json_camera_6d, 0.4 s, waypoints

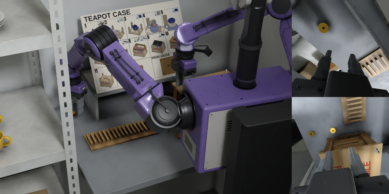R 136 -42 1753, -1 84 55, -41 -50 76, 40. L -278 46 1871, -1 85 53, 88 25 -39, 40. Base. Camera 1133, 1 -84 -54
{"right": {"position": [0.136, -0.042, 1.753], "rotation": [-0.911, 0.217, -0.351, -0.412, -0.500, 0.761], "gripper": 0.040}, "left": {"position": [-0.278, 0.046, 1.871], "rotation": [0.467, -0.467, 0.751, 0.884, 0.253, -0.392], "gripper": 0.040}, "base": [0.000, 0.000, 0.000]}

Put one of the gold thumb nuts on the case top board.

{"right": {"position": [0.136, -0.042, 1.753], "rotation": [-0.911, 0.217, -0.351, -0.413, -0.498, 0.763], "gripper": 0.040}, "left": {"position": [-0.307, 0.037, 1.944], "rotation": [0.350, -0.507, 0.788, 0.937, 0.197, -0.289], "gripper": 0.040}, "base": [0.000, 0.000, 0.000]}
